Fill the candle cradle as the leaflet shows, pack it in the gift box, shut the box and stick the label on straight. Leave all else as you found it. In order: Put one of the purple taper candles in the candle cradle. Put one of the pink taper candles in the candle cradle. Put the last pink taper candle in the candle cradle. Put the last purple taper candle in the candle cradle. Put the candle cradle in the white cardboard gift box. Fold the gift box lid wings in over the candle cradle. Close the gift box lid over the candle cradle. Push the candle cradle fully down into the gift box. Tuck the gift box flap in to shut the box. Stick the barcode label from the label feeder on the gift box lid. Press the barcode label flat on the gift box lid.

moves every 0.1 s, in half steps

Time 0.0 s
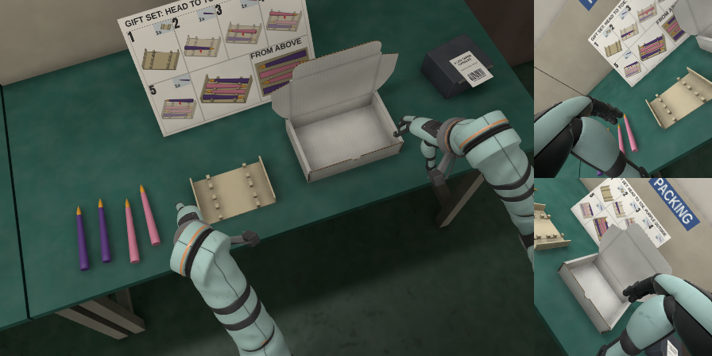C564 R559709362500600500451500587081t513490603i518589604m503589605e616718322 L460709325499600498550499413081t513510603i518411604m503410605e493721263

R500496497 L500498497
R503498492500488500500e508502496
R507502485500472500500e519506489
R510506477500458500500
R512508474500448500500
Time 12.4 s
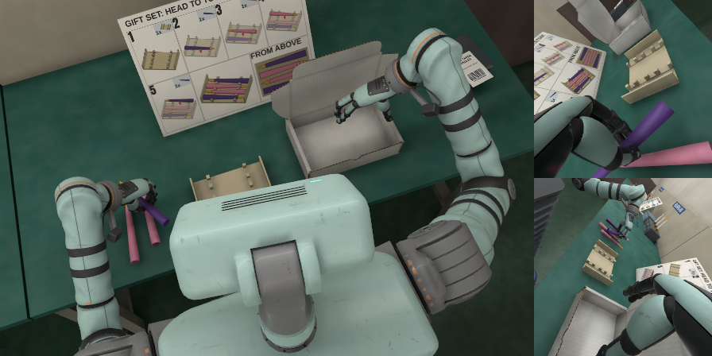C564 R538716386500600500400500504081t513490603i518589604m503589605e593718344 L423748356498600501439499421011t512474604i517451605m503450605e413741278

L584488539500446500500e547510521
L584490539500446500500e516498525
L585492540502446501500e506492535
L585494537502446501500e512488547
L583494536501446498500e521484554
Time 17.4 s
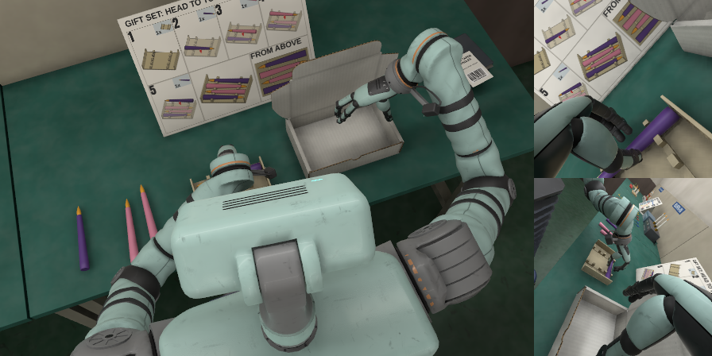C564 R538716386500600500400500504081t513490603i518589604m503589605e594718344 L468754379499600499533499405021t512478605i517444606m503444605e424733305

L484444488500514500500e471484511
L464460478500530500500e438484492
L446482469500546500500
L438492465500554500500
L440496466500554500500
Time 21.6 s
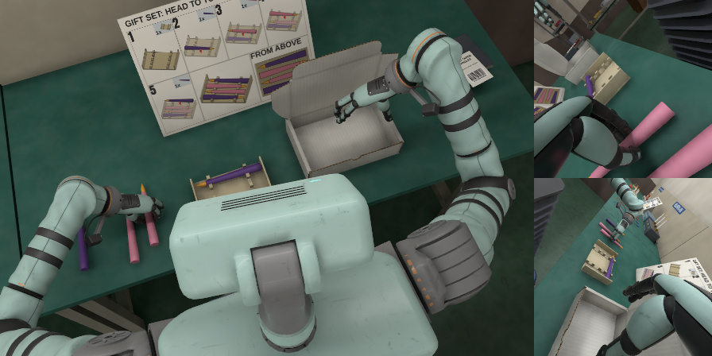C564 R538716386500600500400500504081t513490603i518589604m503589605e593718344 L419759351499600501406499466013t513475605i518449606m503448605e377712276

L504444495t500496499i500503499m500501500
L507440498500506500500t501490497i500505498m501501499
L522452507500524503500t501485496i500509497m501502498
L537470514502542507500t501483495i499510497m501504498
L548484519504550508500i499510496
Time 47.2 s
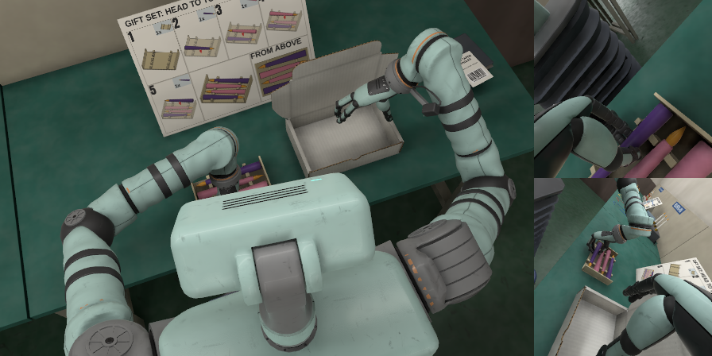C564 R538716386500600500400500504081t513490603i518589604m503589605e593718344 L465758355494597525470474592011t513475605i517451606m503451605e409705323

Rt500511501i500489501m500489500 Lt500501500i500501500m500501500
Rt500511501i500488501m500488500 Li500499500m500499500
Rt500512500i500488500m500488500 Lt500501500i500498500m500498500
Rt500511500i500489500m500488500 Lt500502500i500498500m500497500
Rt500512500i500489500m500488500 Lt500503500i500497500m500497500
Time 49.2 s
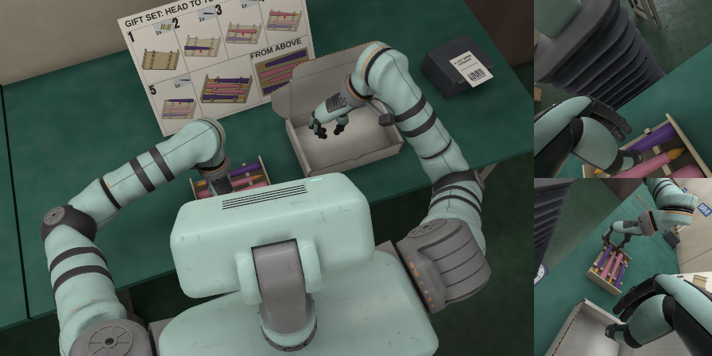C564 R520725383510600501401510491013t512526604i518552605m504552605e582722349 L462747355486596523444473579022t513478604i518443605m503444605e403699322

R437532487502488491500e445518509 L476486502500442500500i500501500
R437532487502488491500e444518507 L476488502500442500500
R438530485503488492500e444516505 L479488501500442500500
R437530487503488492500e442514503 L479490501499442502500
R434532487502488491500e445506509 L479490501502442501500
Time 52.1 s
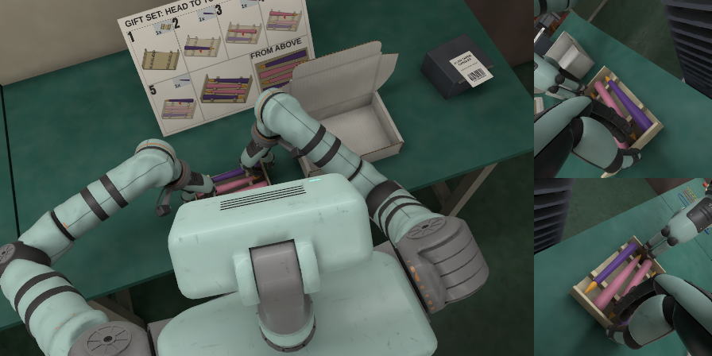C564 R486753377526596509409527469014t513526604i518552605m504552605e549732345 L449751356472596493410472468017t513476604i518446605m503446605e385700306

R502518497 L501524498t500497499i500503499
R503516500 L501518498t500501501i500500501
R500510500e491508488 L501510498t500498500i500501500
R498504499 L501506498t500493498i500504499m500502499
R501500498 Lt499500500i500500501m500501500
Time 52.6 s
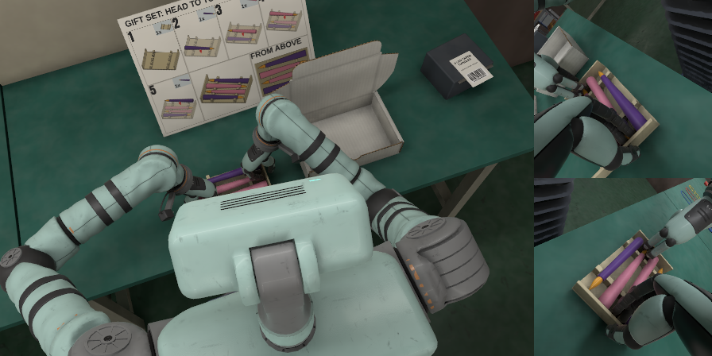C564 R486757377526596509409527469014t513526604i518552605m504552605e548734342 L449756356472596493410472468011t513472604i518449605m503448605e386703305

Li500499500m500499500
Lt500504501m500499500
Li500499500m500499500
Rt500502500i500498500m500497500 Lt500498500i500503500m500502500
Rt500504500i500496500m500495500 Lt500496500i500504500m500504500
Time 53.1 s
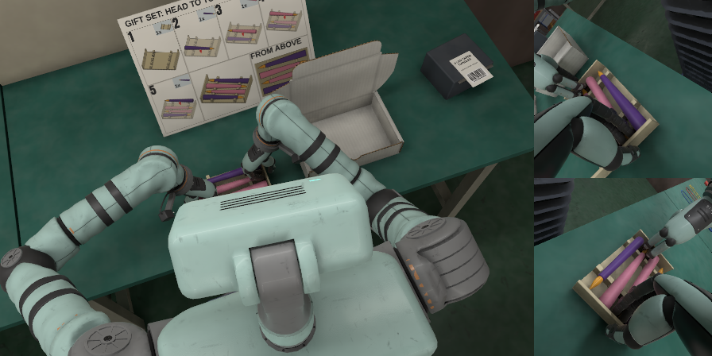C564 R486757377526596509409527469012t513527604i518552605m504551605e548734342 L449756356472596493410472468011t513473604i518449605m503448605e386703305

Ri500496500m500495500 Li500505500m500504500
Rt500504500i500495500m500495500 Lt500496500i500505500m500505500
Rt500504500i500495500m500495500 Lt500497500i500505500m500504500
Rt500504500i500495500m500499500 Lt500497500i500503500m500505500
Rt500504500i500499500m500500499 Lt500499500i500502499m500501500
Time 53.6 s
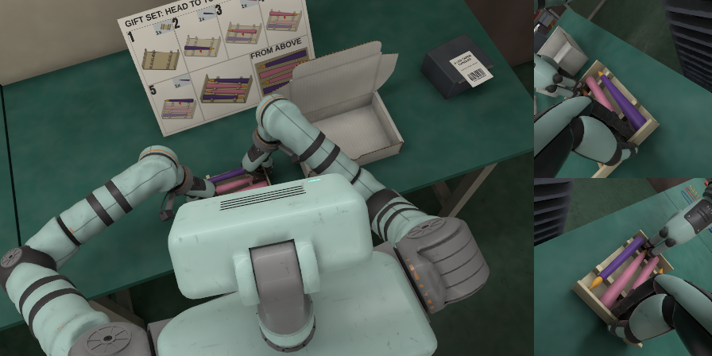C564 R486757377526596509409527469003t513531605i518546606m503547606e548734342 L449756356472596493409472468003t513469605i518454606m503454606e386703305

R501498498t500503499i500497499m500497499 Lt501495498i499505498m500502499
Rt501509497i499493497m500494498 Lt501489496i499509497m500503498
Rt502514494i499489495m500492497 Lt502485494i499511495m501505497
Rt502515494
Rt502516494i499489496m501493497 Lt502485494i499511495m500505497
Lm500505498
R501490498 L501490498
R501482498 L500480500
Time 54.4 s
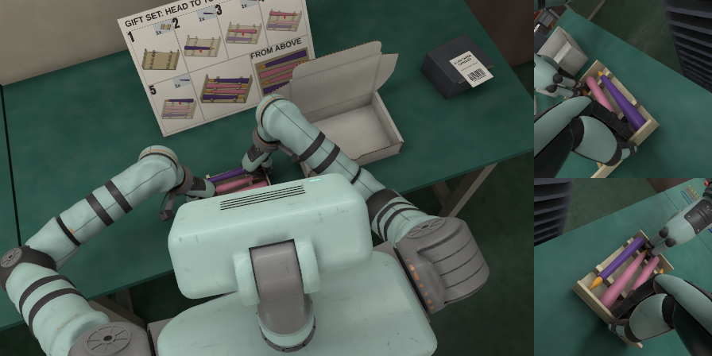C564 R485757377526596509409527469000t513533604i517545605m504545606e548734343 L449755356473596493409472468000t513467604i516455605m503454605e386703305

R503468500 L501470498
R503456500 L502460497
R503448500 L500450497
R501446498e503474532 L498446496e492474507
R503452500e502476527 L498452499e497478508
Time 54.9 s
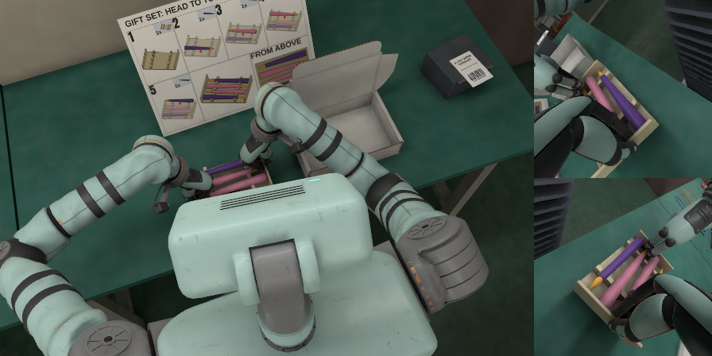C564 R485746377525596509409527469000t513533604i517545606m504545606e549729350 L449744356473596493409472468000t513467604i516455605m504454605e384696307

R504462501 L499460502
R504472501 L499470502
R504482501 L500482497
L498490496
R504496498
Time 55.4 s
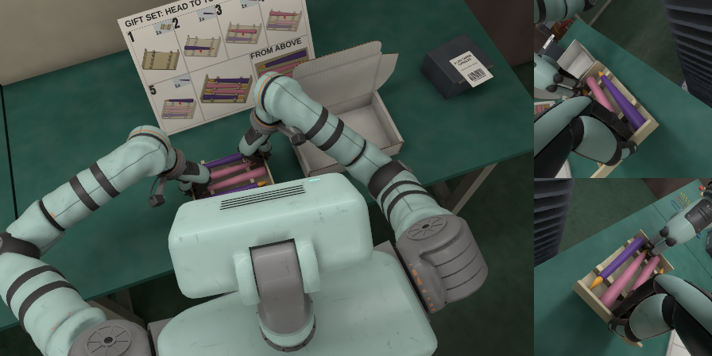C564 R486740378525596509409527469000t513533604i517545606m504546606e550725354 L449738357473596493409472468000t513467604i516454605m504454605e383692308

Lt501487495m500506497
hold
Rt501515494
B501494500
B501483500
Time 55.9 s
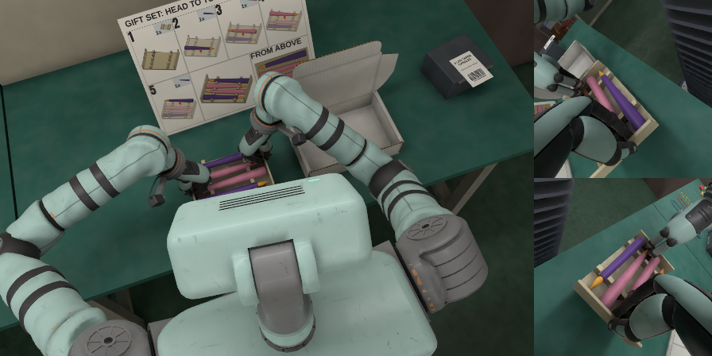C564 R486739378526596509409527469000t513533604i517545606m504546606e552725354 L449738357473596493409472468000t512467604i516454605m503454605e384692309

B501471500
B502461500
B503452500
B503444500
B503439500
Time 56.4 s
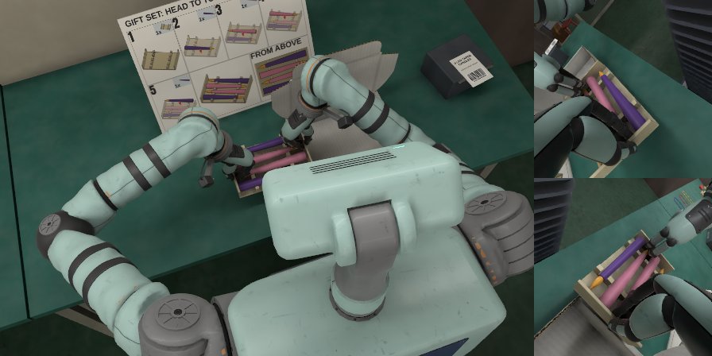C564 R511740388525596508409527469000t513533604i517545606m504546606e573725363 L474738367473596493409472468000t512467604i516454605m503454605e406692317

B503437500
B504437500
B504439501
B503444500
B502451500
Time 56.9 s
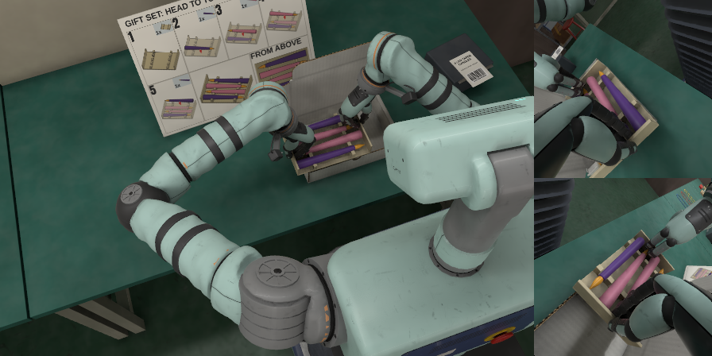C564 R542740400525596508409526469000t513533604i517545606m504546606e604725375 L505738379472596493410471468000t512467604i516454605m503454605e437692329

B502460500
B502470500
B501481500
hold
hold
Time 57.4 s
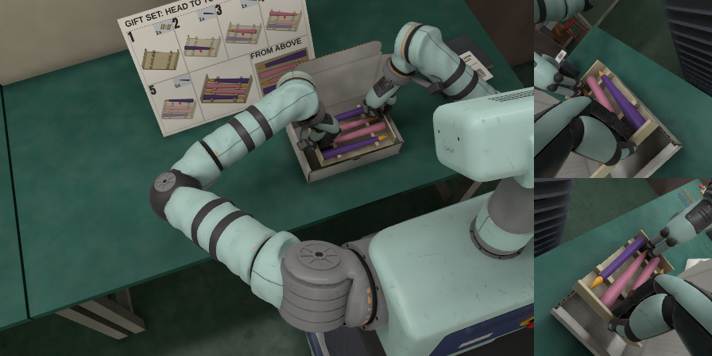C564 R553740404525596508409526469000t513533604i517545606m504546606e617725380 L516738383472596493410472468000t512467604i516454605m503454605e450692334

R494496498 L494498498 B500500500
R496502515500500500500 L495502514
R498510532 L494510531
R496520538 L493524535500498500500
R491530531t500515494i500489495 L490534530
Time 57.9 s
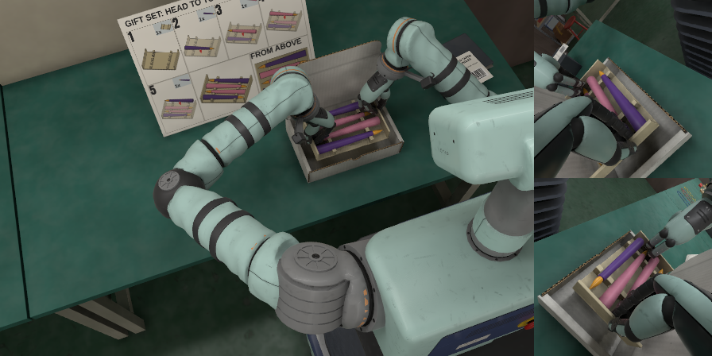C564 R551743410525597508409526469000t513533604i517545606m504546606e614725380 L514742389473596492410472468000t512467604i516455605m503454605e452694336

R492540517503498500500e473518476 L491542518
R496546505503498500500 L496546505
R501544498e499516482 L500542497
R502536497e509508495 L501534496
R504524498e510504497 L502524497
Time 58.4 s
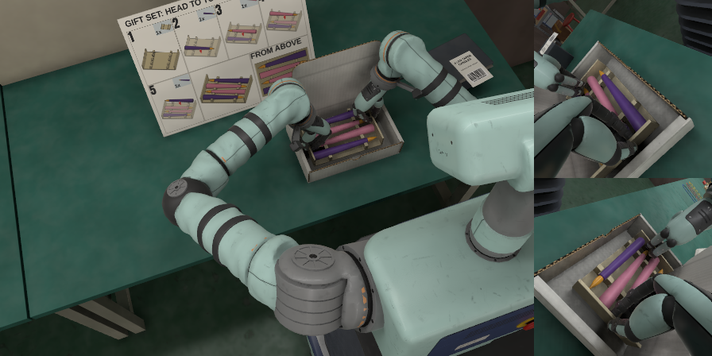C564 R550755412525596509409527468000t513533604i519545605m504545606e612729375 L513753391473596492410472468000t512467604i516455605m503454605e455701335

R506514499e502504497 L501514498
R504506498 L500508497
R502502497 L500504497
R501500498 L500500497
hold
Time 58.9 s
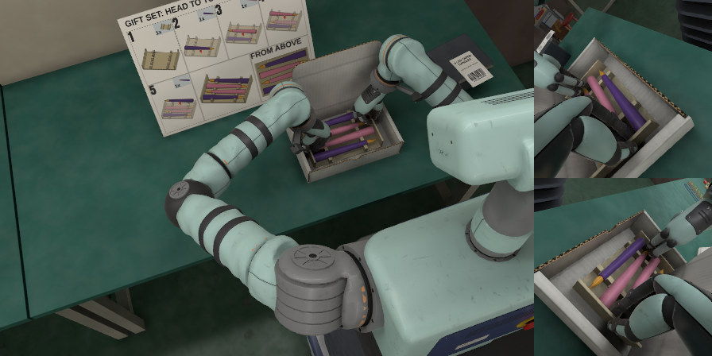C564 R550757412525596509409527468000t513533604i519545605m504545606e612730375 L513755391473596493410472468000t512467604i516455605m503454605e455703335

hold
Rt500512496i499493497m500495498 Lt501489496i500508497m500504498
Rt500504499i499497499m500498499 Lt500496499i500503499m500502499
Rt500499500i500501500m500501500 Lt500501500i500499500m500499500
Rt500499500i500501500 Lt500501500i500499500m500499500
Rt500498500i500502500m500502500 Lt500502500i500498500m500498500
Rt500498500i500502500m500502500
Rt500497500i500503500m500503500
Rt500499500
Rm500502500
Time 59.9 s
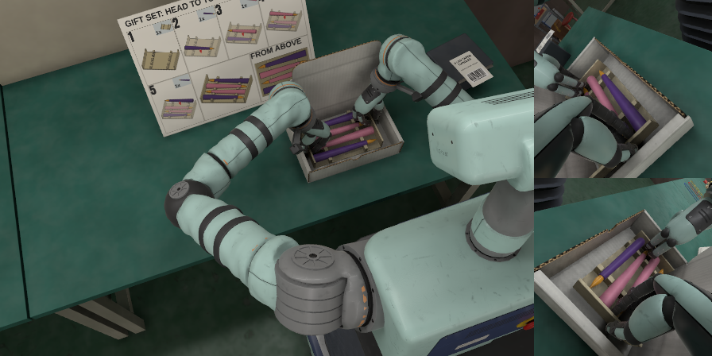C564 R550757412525596509409527468008t513529605i519550606m504549606e612730375 L513755391473596493410472468005t512469604i516452605m503451605e455703335

Lt500501500
R502494497i499500500 L501494498
R502474497 L502476497
R501452498 L505454496
R501438498500498500500 L503436500500504500500i500499500m500499500
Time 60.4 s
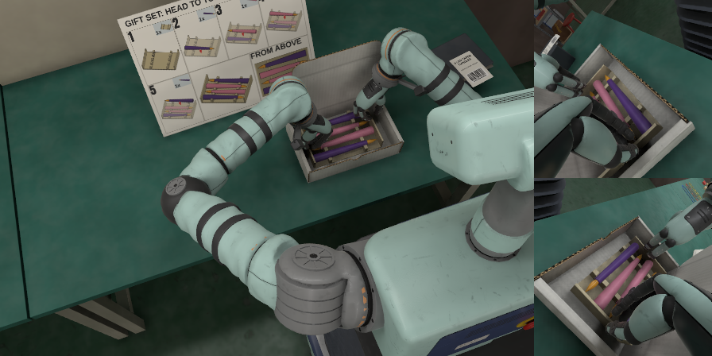C564 R550750412525596509409527468008t513529605i518550606m504550606e613728377 L513749391473596493410472468006t512470604i516452605m503451605e454700335

R504430498502492501500m500500499 L498426503503510500500t501501500i501499500
R510422500504476505500e508462536 L488420503507524498500
R516420502504462508500e512458537 L479418504508540496500i501499500m501499500
R521424506505452509500e516456538 L472422504509550495500
R525428510506448512500e525450540 L469426504512552494500
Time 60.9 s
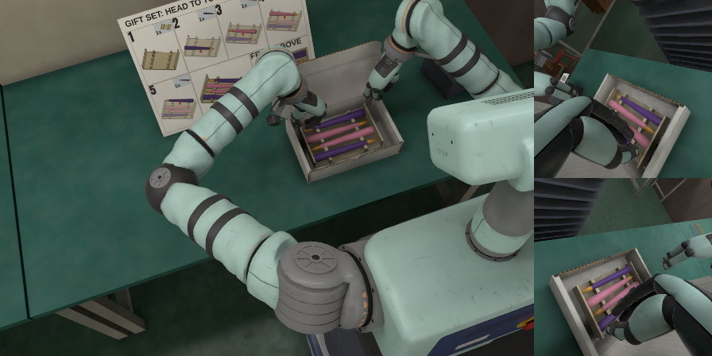C564 R553730413514597520422523442008t513529605i518550606m504550605e617717387 L507728392476597509403477497008t512471604i517451605m504450605e450689336

R525430510506448512500e531442539 L471430505512552494500
R524430508507448510500e529436538 L471434505511554496500
R520436513507448510500e524432534 L473440509511554496500
R515448519504448511500e517432531 L475446516511554496500
R508464532502448507500e502434527 L474460528508554496500
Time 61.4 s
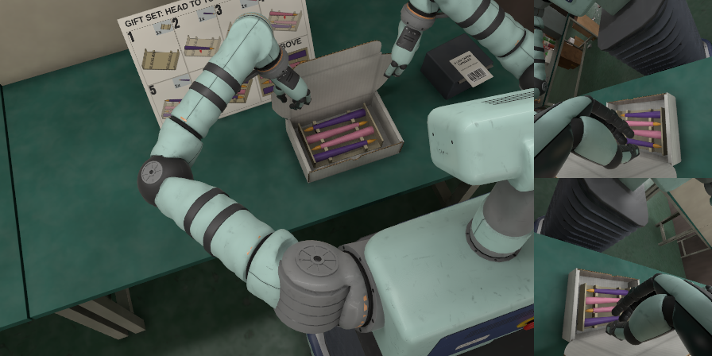C564 R557714418492596527457521412008t513529605i518550606m504550605e625700397 L499712396492595529413479544008t512471604i517450605m504450605e449681337

R504480544502448504500e487438523 L471480538504552498500
R501490544500458503500e481448518 L474492540502542501500
R499498537500468500500e477460513 L480498535500532503500
R502500524503478500500e481472508 L487500523502522501500
R503498512503486500500e488484503 L493500512502514501500
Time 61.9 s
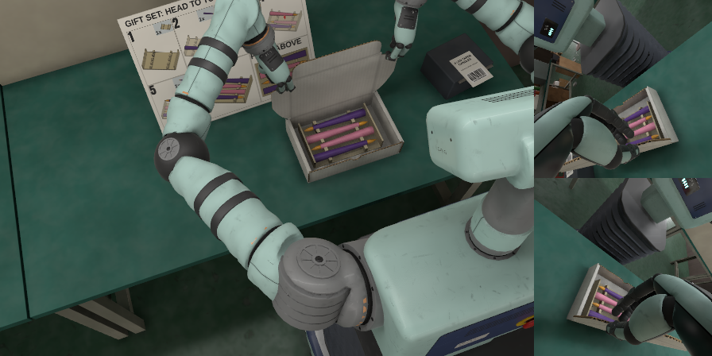C564 R557713428482596523487521403008t513529605i518550606m504550605e621687401 L493711406503595531431479570008t512471604i517450605m504450605e456678345

R502496504e490492503 L498500503
hold
hold
hold
R503504500499500502500t500495500i500505500m500505500 L504504498t500506500i500494500m500494500
R504512501t500489500i500511500m500510500 L506514499499500502500t500512500i500488500m500489500
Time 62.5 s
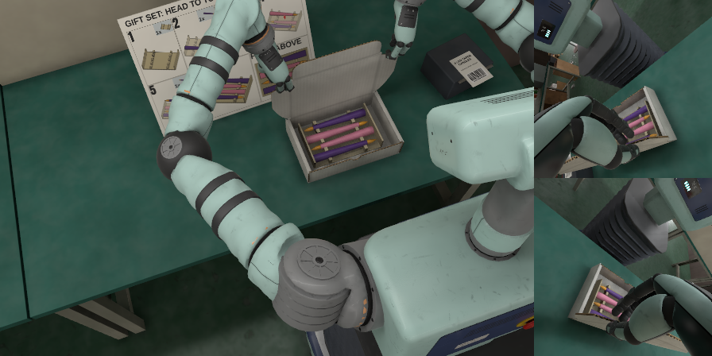C564 R557714429482596522489520403010t513529605i518551606m504551605e621686401 L493712407502595531432479570010t512472604i517449605m504449605e457678346

R504524498t500486500i500513500m500513500 L506524499t500513500i500487500m500488500
R502532497 L505530496
R502530497 L504530495
R501526498 L502526494m500498500
R501518498 L501518496
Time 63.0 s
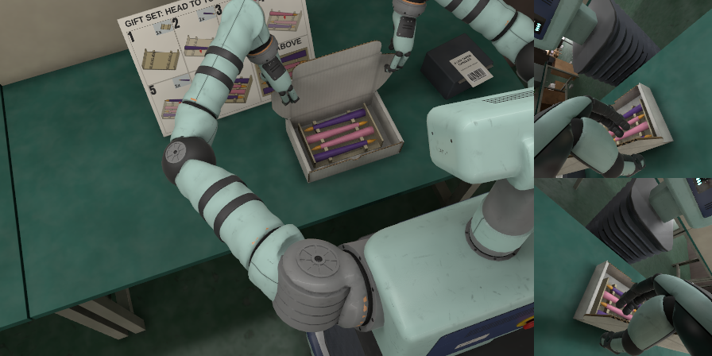C564 R557722429482596522489520403036t513515605i518563606m504564605e621692400 L494720406502595530432479571035t512484604i518437605m504437605e458684346

R501508498 L500510497
R501502498
L501498498
hold
hold
Rt500504500i500496500m500498500 Lt500498501i500503500m500503500
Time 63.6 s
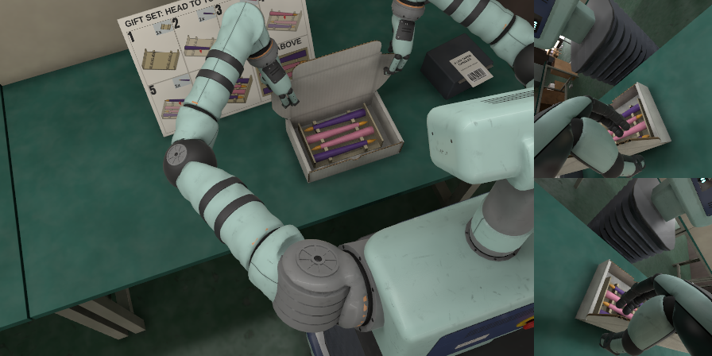C564 R557724429482596522489520403036t513515605i518563606m504564605e620693399 L494721406502595530432479571036t512485604i518437605m504436605e458685346

Rt500506500i500494500m500495500 Lt500495501i500505500m500505500
Rt500506500 Li500505500
Rt500506500i500494500m500495500 Lt500494500i500506500m500505500
Rt500505500i500494500m500495500 Lt500494500i500506500m500505500
Rt500505500i500494500 Lt500494500i500506500m500505500
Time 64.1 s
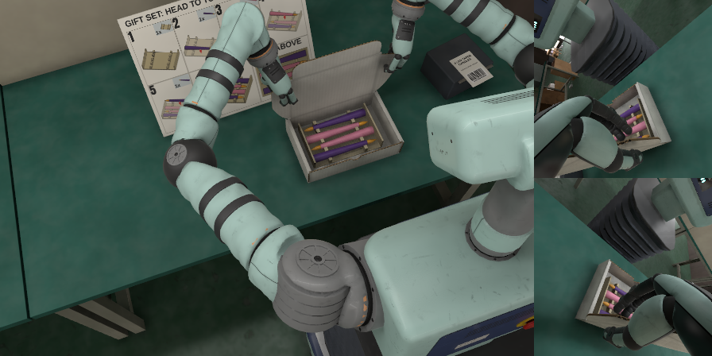C564 R557724429482596522489520403020t513523605i518554606m504557605e620693399 L494721406502595530432479571020t512477605i517445606m504444605e458685346

Rt500505500i500494500m500495500 Lt500495500i500506500m500505500
Rt500505500i500494500m500495500 Lt500494500i500506500m500505500
Rt500505499i500494499 Lt500494500i500506500m500505500
Rt500506500i500493500m500495500 Lt500494500i500506500m500505500
Ri500494500m500495500 Lt500494500i500506500m500505500
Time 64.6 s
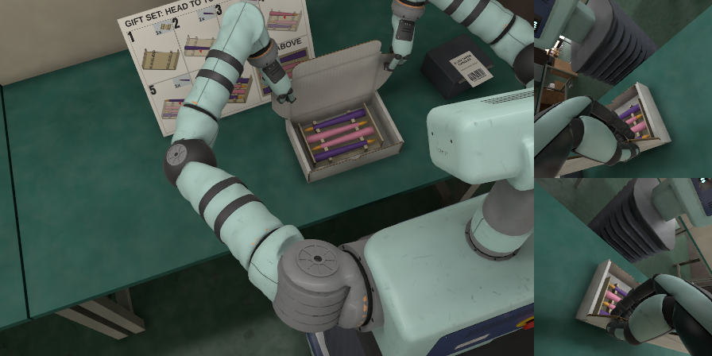C564 R557724429482596522489520403006t513530605i518546606m504551606e620693399 L494721406502595530432479571005t513470605i518453606m504451606e458685346

Rt500504500i500495500m499500500 Lt500499500i500506500m500505500
Rt500501499m500499499 Lt501494498i500504498m500502499
Rt500508497i499494497m500497498 Lt502487495i500507496m500504497
Rt501515494i499489495m500494497 Lt502481492i499508495m500505496
Rt502520492i499487494m500493497
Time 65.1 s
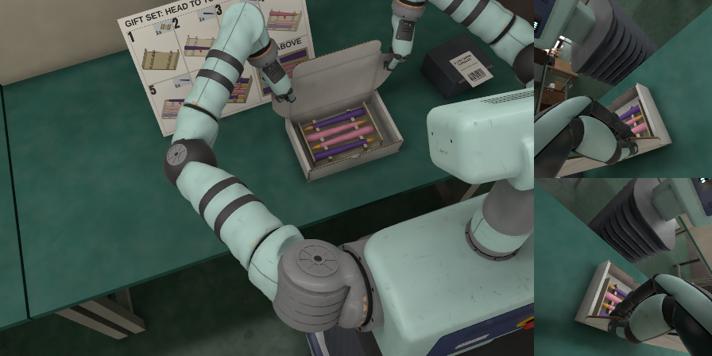C564 R557724429482596522489520403001t512532604i518542605m503549605e620693399 L494722406502595530433479571000t512467604i518457605m504451605e458685346

R502496497502502501500t502513496i499492497m500496499 Lt502483494i499509496m500507497
R502498494502510501500m500496499 L502500494501492498500t502485494
R503502490500518503500t503512495 L505502491503480500500t503483493i499512495m500508497
R502500484502530504500m500495498 L508500486504468498500t503482493
R500500480502540504500t504515494i499491496 L511500486505460496500t503481492
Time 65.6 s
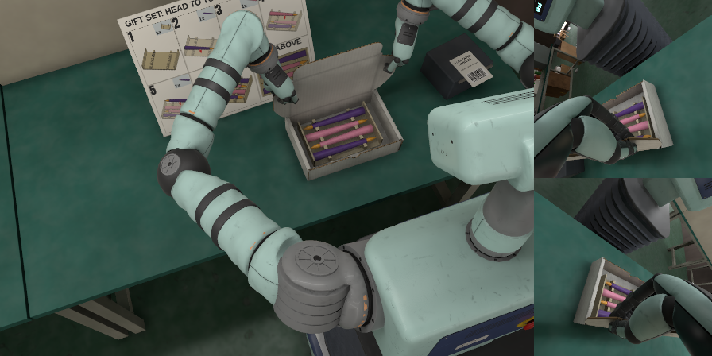C564 R558724427484595526471521407001t511532604i517542605m503549605e624696398 L495722404497595532421478557000t511467604i515458605m503452605e455687342

R494498478501542506500t504517494i499490496m500495498e518536483 L514500485505458496500
R491498478502542507500t505519492m500494497 L517498485505456496500
R490498477502544507500t504520492i499491496m500495498 L520498487505456496500
R487498477502544504500 L521498489505458496500e491518483
R485496481502542504500m501498499 L522496491504458498500e495516486
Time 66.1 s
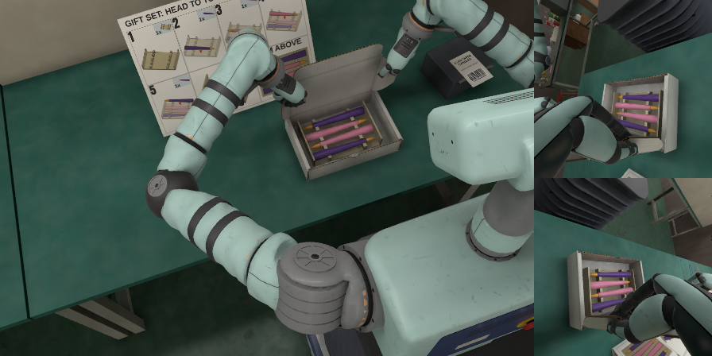C564 R557724423493594533435521427000t513531605i518541605m503545604e630704394 L499722401486593533404478520000t512468605i515458604m503455604e450691335

R482496484504542505500 L521496496506456499500
R481496485504544505500 L523498500506456499500m501502499
R480496487505542504500 L526498502506458499500
R476496492505540504500 L526498505507460500500
R475498493506538505500e482514497 L524498508507462500500
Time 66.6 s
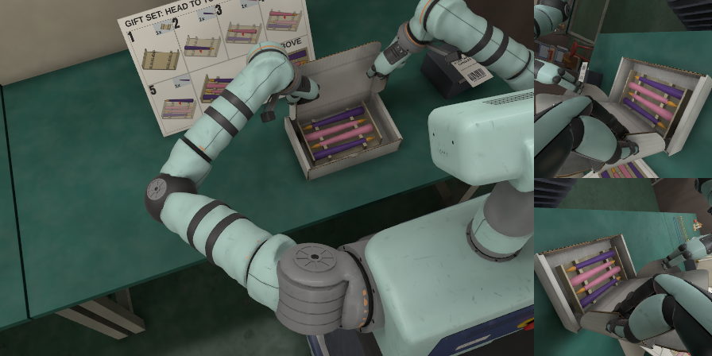C564 R552724421504592538411520459000t514531605i518542605m504545603e631708392 L505722402472591530405478479000t513468605i514458605m504457603e449692333

R476498495506532502500e480514497 L520498510507468500500
R480498497504524501500 L517498511504476501500t500479491m500501499
R486498499503516502500 L512498507504484501500
R491498498502510501500 L509500505503490500500
R495498496 L506500502
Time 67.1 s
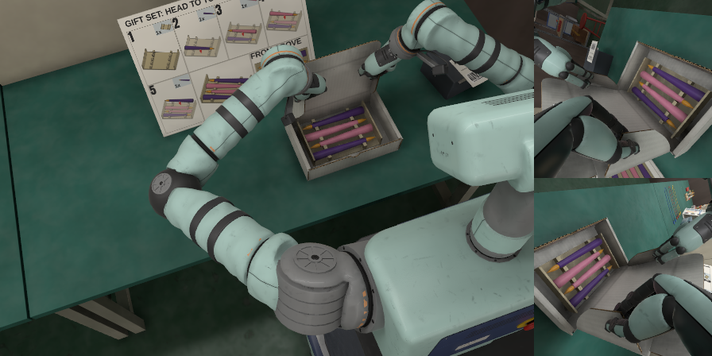C564 R549724421510591539405520476000t516531605i518542605m504545603e628709392 L508722404467590527410479462000t514468605i514457605m504458602e451692336

L504500501500498500500t498479491
R498498496502500501500t499520491m500499499
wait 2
Rt499516494i499492496 Lt497484494i502509496
Rt500505498i500497499 Lt499495498i501503499
Rt500499500i500501500m500501500 Lt500501500i500499500m500499500
